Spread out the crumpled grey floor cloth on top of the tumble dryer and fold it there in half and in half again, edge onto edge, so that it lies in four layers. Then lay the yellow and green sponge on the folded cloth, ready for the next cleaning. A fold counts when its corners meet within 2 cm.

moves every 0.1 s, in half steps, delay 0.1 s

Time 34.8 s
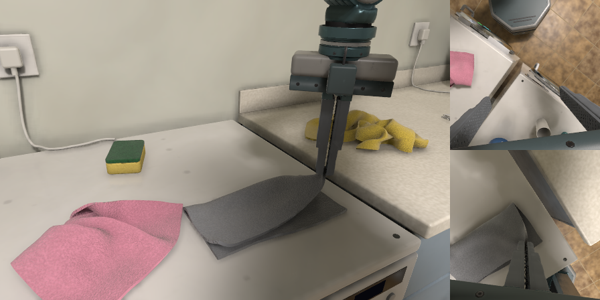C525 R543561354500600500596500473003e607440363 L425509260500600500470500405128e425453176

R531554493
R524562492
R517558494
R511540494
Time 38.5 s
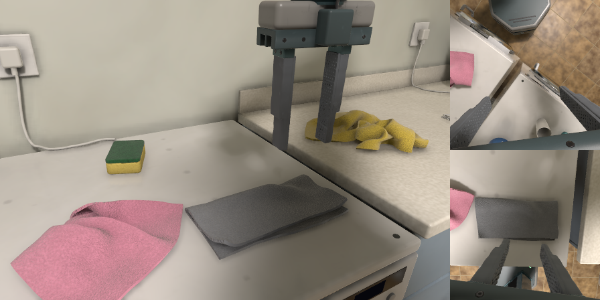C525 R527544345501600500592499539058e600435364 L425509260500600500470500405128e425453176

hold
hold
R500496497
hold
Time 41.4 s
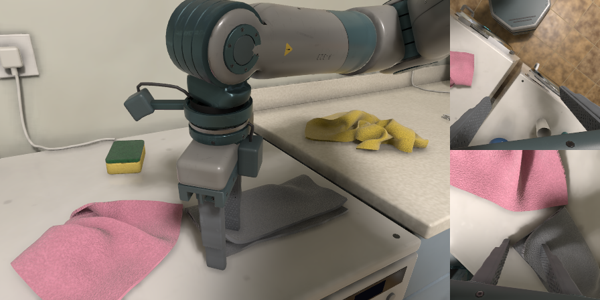C525 R503577329504599512529487595052e570512369 L425509260500600500470500405128e425453176

R509504525
R509504522500502500490
R509504522500502500490
R509502519500500500494
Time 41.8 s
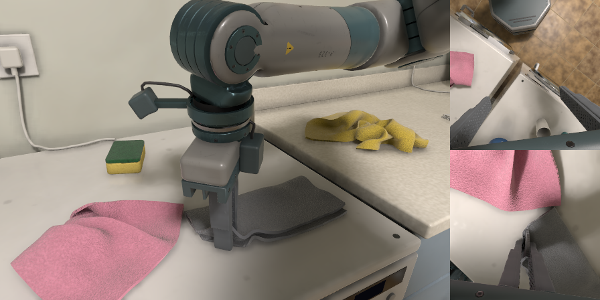C525 R504577333504599514529486595011e573509369 L425509260500600500470500405128e425453176

R509498514500500500495
R513484509499510501500
R524460512497530503500
R540436518496550504500
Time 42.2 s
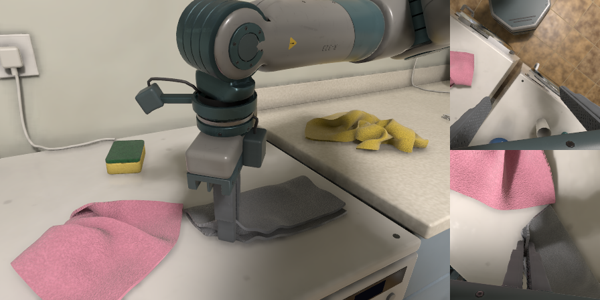C525 R505576335504599513530486594006e575506370 L425509260500600500470500405128e425453176

R555422523496560504500
R566422529496562504490
R576432535495562506500
R584446539495564506500
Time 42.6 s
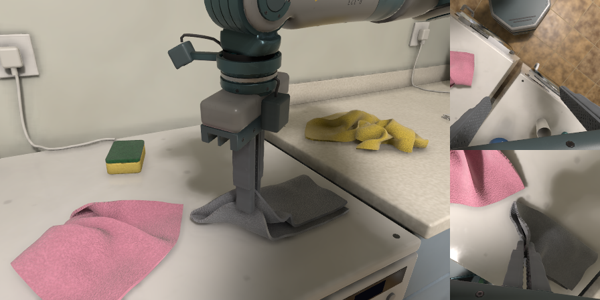C525 R513565340505599510558489581006e584490373 L425509261500600500470500405128e425453176

R589460542495566506500
R591480543495568506500
R592502545493570507500
R586528542493574507500
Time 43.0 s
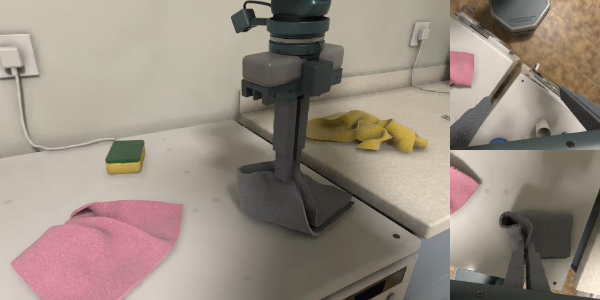C525 R526559346504600506581493558005e595453370 L425509260500600500470500405128e425453176

R579552538495576509500
R561556529496566507500
R536538517499542504500
R517516505500520500500
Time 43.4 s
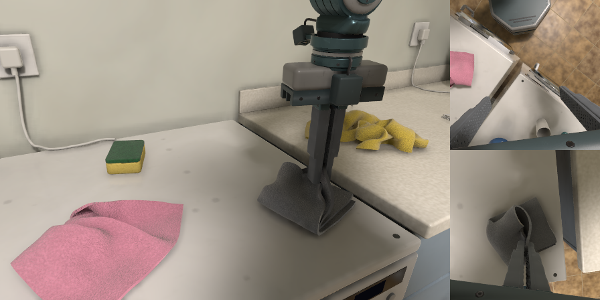C525 R540564353501600501598499518005e601439365 L425509260500600500470500405128e425453176

hold
hold
hold
R503506500500502500500
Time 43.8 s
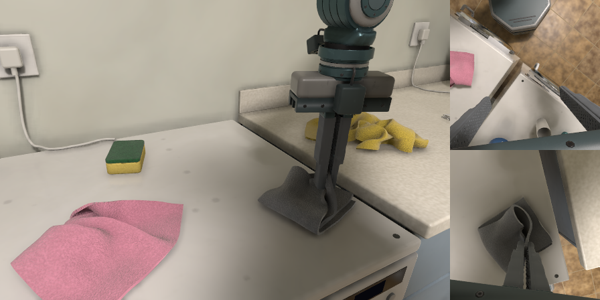C525 R543568354501600500600499505005e601439365 L425509260500600500470500405128e425453176

R503514503500504500500
R503518503500506500500
R503518503500506500500
R501512501
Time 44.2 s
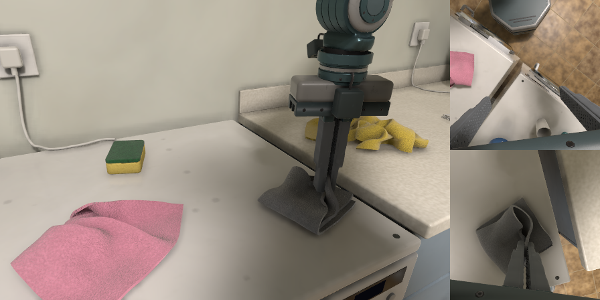C525 R543570355501600500600499503005e601441366 L425509260500600500470500405128e425453176

R501506499
hold
hold
hold
